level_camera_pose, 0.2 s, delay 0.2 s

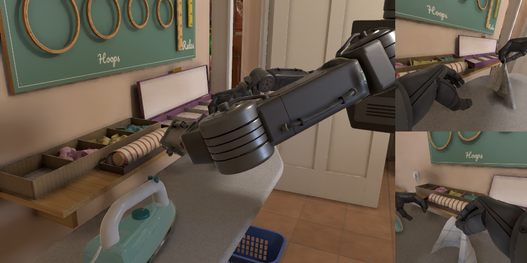R 61 289 1085, -36 74 -56, -92 -20 34, 0, tips 14 38 102, 16 50 105, 3 49 105, -10 44 102, -24 45 92. L -29 340 933, 43 65 62, 69 20 -69, 36, tips 13 -15 105, 18 -63 105, 3 -64 105, -11 -64 102, -23 -66 92. Base. Camera 1366, 0 30 95, 100 0 0
R515572521464574444408480534000t500500500i500500500m500500500r500500500l500500500 L493585483543565562569520431036t500500500i500500500m500500500r500500500l500500500 B500500500

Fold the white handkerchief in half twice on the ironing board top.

Rt501513494i500489496m501496498 L493585483543565563570520431036m500499500
